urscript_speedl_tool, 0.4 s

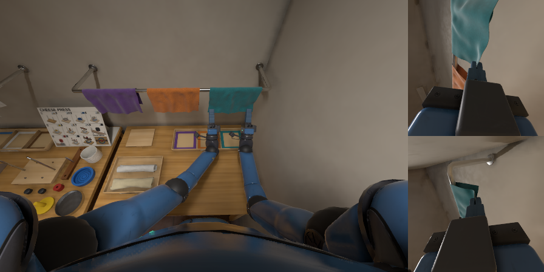R 245 525 557, 4 -70 71, 4 71 70, 2. L 41 523 552, -2 -70 71, -2 71 70, 2. Base. Camera 903, 0 81 59, 100 0 0

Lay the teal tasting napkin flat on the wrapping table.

speedl(in_tool([0.009, -0.070, -0.051, -0.25, 0.00, -0.02]), a=5) # right
rq_move(253) # right
speedl(in_tool([-0.004, -0.071, -0.051, -0.24, 0.00, 0.01]), a=5) # left
rq_move(255) # left
set_base([0.000, 0.000, 0.000])
